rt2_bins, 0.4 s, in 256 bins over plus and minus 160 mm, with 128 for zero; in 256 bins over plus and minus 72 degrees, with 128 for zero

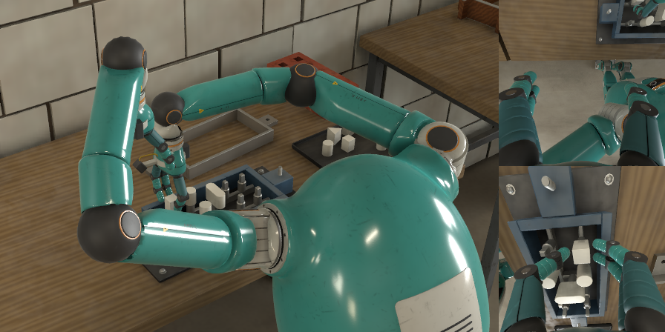R 435 194 935, 0 1 -100, 100 3 0, 34, tips 0 -27 145, 12 24 147, -12 25 147. L 244 366 1184, 0 0 -100, 0 -100 0, 126, tips 0 75 145, 12 -74 147, -12 -74 147. Base. Camera -869 859 2059, 68 -45 -58, -54 -84 2

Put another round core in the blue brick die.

0 128 128 131 128 128 128 175 128 128 128 128 128 128 128 128 128 128 128 128 128 128 128 0 128 128 128 128 128 128 128 128 128 128 128 128
